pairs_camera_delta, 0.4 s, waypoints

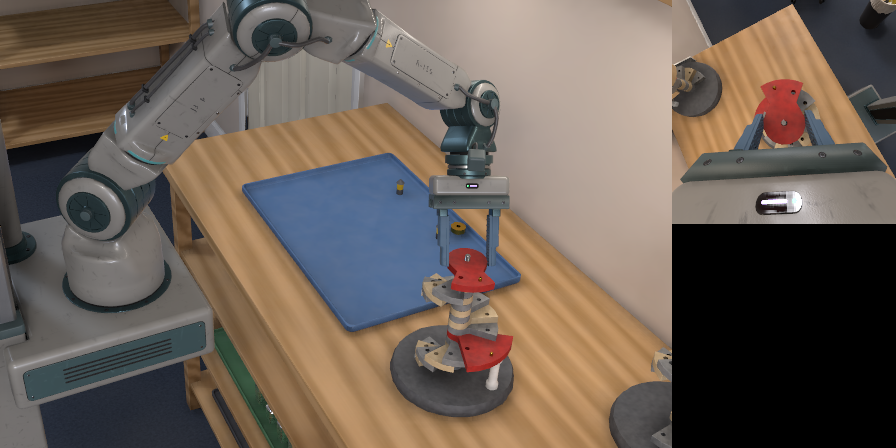R 194 50 1357, 0 100 7, -100 0 -6, 58. Base. Camera 1024, 3 -83 -56

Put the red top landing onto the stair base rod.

position x=+0 y=+3 z=+2 rotation rx=-1.4 ry=+0.9 rz=-1.3 grip=-10 | base forward=+0 left=+0 turn_left=+0.0
